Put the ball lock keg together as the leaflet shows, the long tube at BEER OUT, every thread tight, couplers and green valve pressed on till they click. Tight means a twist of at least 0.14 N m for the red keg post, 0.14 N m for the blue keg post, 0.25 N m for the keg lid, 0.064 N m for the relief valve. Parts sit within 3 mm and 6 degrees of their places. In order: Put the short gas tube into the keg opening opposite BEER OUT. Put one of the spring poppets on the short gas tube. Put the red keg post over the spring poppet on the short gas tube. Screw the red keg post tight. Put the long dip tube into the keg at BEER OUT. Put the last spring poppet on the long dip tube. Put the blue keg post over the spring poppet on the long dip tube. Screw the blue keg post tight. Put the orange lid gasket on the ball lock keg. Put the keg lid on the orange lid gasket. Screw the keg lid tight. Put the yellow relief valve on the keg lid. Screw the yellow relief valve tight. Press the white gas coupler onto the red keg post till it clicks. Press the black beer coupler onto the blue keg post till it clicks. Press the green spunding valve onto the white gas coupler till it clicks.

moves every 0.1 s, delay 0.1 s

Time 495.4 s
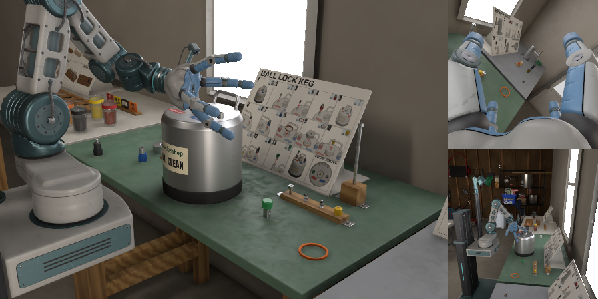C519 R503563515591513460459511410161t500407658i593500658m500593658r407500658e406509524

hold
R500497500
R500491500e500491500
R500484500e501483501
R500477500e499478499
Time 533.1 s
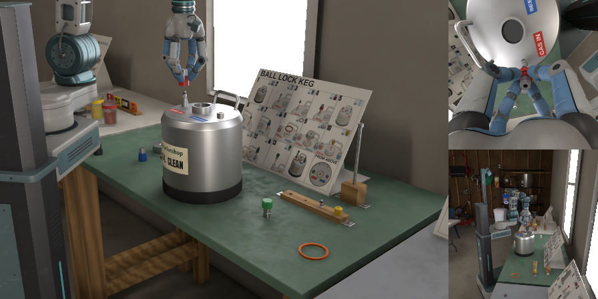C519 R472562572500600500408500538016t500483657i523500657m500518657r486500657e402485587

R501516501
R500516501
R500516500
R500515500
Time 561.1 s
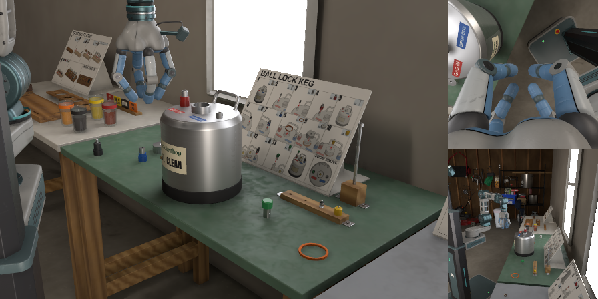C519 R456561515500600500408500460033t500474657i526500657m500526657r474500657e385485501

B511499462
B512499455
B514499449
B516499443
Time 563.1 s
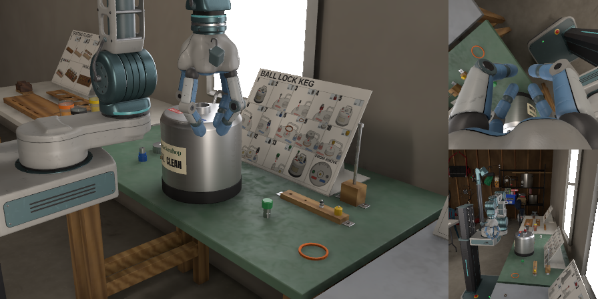C519 R493561457500600500421500561033t500474657i526500657m500526657r474500657e446485513

B516498440
B515498445
B513498450
B511498457
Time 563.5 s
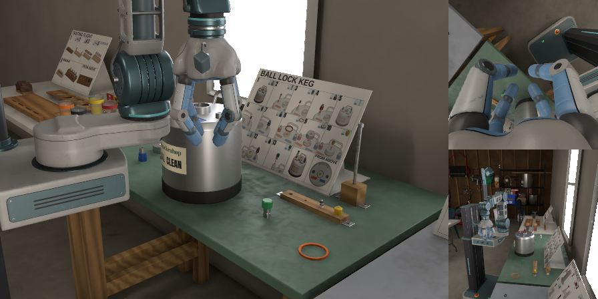C519 R492561445500600500433500574033t500474657i526500657m500526657r474500657e457485508

R500500500 B510498463
B508498469
B506498476
B504499483
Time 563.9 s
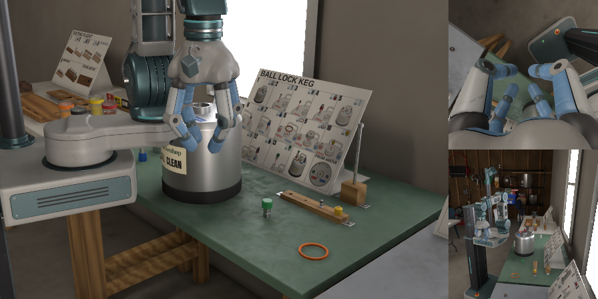C519 R491561438500600500441500581033t500474657i526500657m500526657r474500657e463485504

R500500501 B502499489
hold
hold
hold
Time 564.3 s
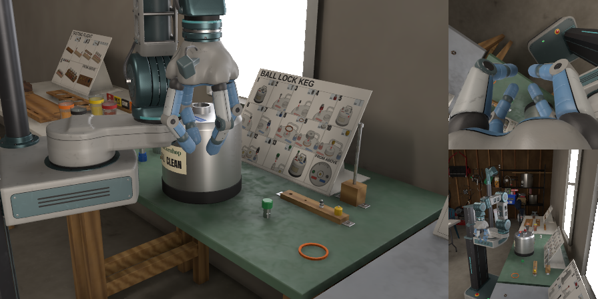C519 R491561437500600500443500582033t500474657i526500657m500526657r474500657e464485503

hold
hold
hold
hold
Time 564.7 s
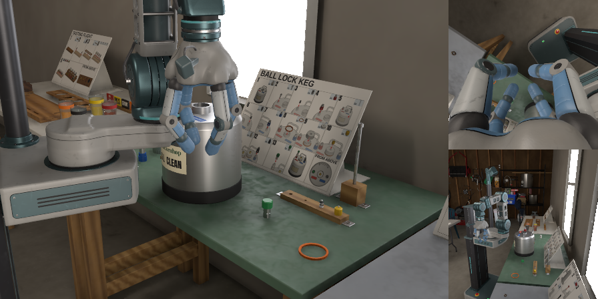C519 R491561436500600500443500582033t500474657i526500657m500526657r474500657e464485503

hold
R506501508499498499500t500501499i498500499m500498499r502500499 B500500500
R514501517496496498500t500505498i493500497m500492497r507500497
R523502528490493495500t500502499i497500499m500497499r503500499
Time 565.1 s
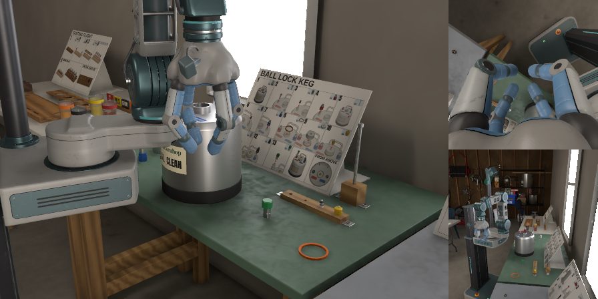C519 R492562438501600499442502581032t500474657i525500657m500525657r475500657e464485504

R529503536484490491500t500505498i492500497m500492497r508500497
R532504541483487489500t500508496i487500494m500487494r513500494
R534504541485486489500t500509497i487500494m500487494r513500494
R535504540491484493500t500494502i507500503m500507503r493500503
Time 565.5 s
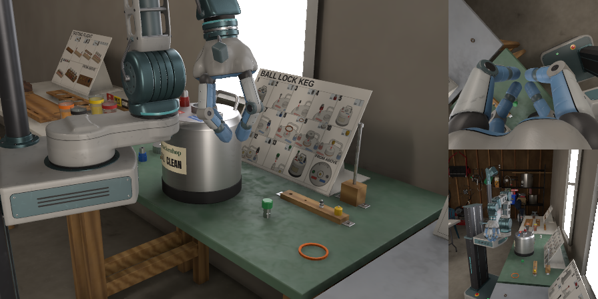C519 R505563453516597479432526568014t500482654i514500653m500514653r486500653e455486522

R536504540496482497500t500492505i512500506r488500506
R536504539499481499500t500492504
R536504539499480499500
R536504538499480499500
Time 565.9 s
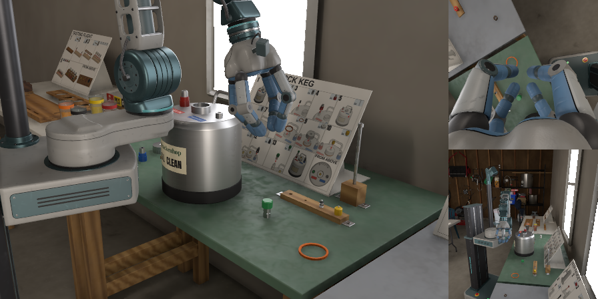C519 R520565470526594479418533547029t500475658i523500657m500523657r477500657e448486527

R537504539498480500500
R537504539498479500500i501500500m500501501r499500500
R537504538498479499500
R536504538497479499500
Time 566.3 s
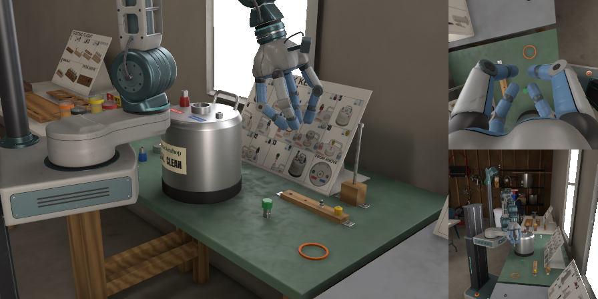C519 R536567487531594485408534519030t500475658i524500657m500524657r476500657e451485525

R536504538497479499500
R536504539497480499500
R537505538497481499500
R537505538497482498500
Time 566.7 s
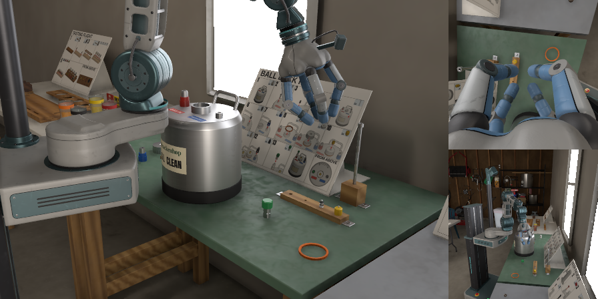C519 R552569504535593490407534489031t500475658i524500657m500525658r475500657e460486523

R537504538497482499500
R537503538499483503500
R538504537500485509500
R538504535502486514500
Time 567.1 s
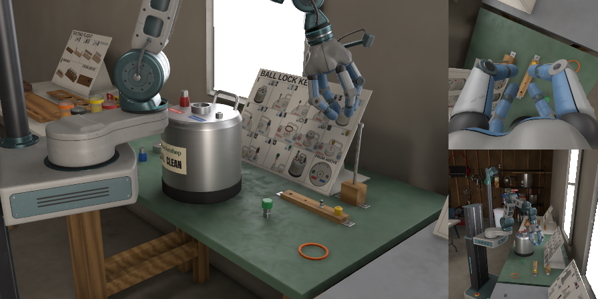C519 R567570521534594496412530464031t500475658i524500657m500525658r475500657e473488524

R536504532503488517500
R528503525502492513500
R520503518500495508500
R511501512500497503500
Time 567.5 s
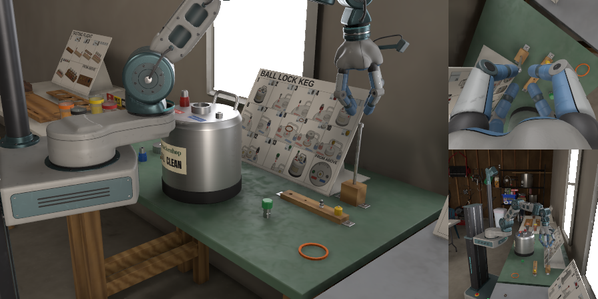C519 R580572534513599501413512451031t500475658i525500657m500525658r475500657e498500525

R506501506501498500500
hold
hold
R500500500500500500500
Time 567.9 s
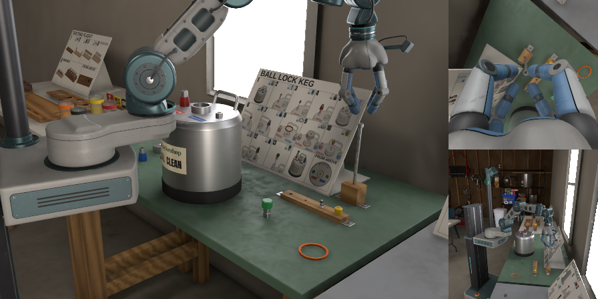C519 R582572537512599502415511449031t500475658i525500657m500525658r475500657e503504525

hold
hold
R499506499
R498513499t500505500i495500500m500494500r505500500
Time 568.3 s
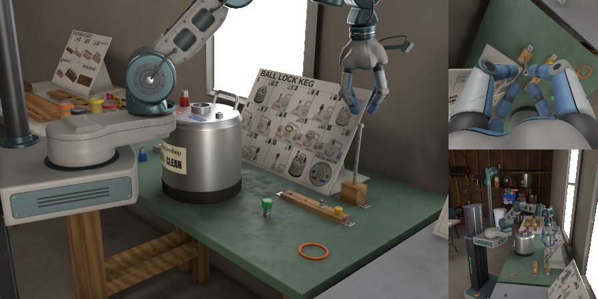C519 R582573537512599502415511449031t500475658i525500657m500525658r475500657e503504525

R498519499
R498521500t500505500m500494500r505500500
R498518499t500505500i495500500m500494500r505500500
R499512499t500505500i495500500m500494500r505500500
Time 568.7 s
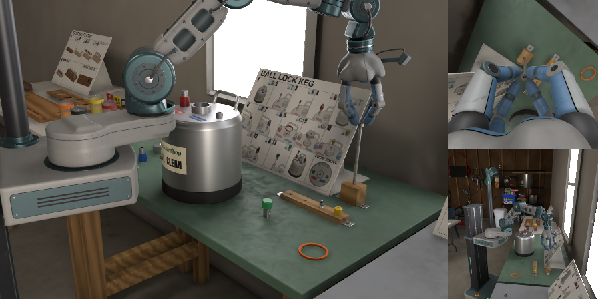C519 R582581536512599502415511449020t500480658i520500657m500519658r480500657e503504525

Rt500505500i495500500m500494500r505500500
R500501500t500506500i495500500m500494500r505500500
Rt500501500i495500500m500499500r505500500
Ri500500499m500499499r505500500
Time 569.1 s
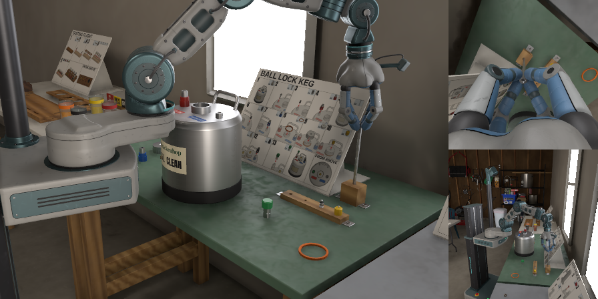C519 R581583536512599502415511449010t500485659i516500658m500514659r485500658e503505526

Rt500507496i492500495m500489494r508500495
Rt500513493i483500490m500480489r515500490
Rt500515492i479500488m500478487r518500488
R500500500t500512494i484500491m500482490r514500492
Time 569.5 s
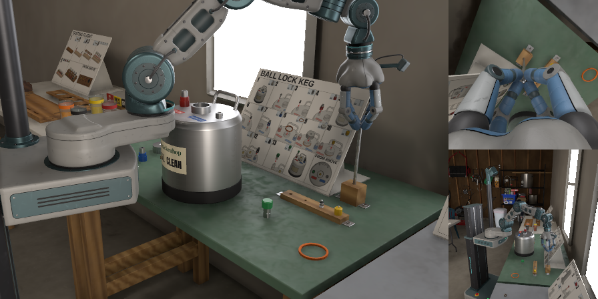C519 R581583536512599502415511449008t500486657i514500657m500513658r487500657e503505526

R500498500i484500492
R500490500
R500481500i483500491m500482490r514500492
R500474500
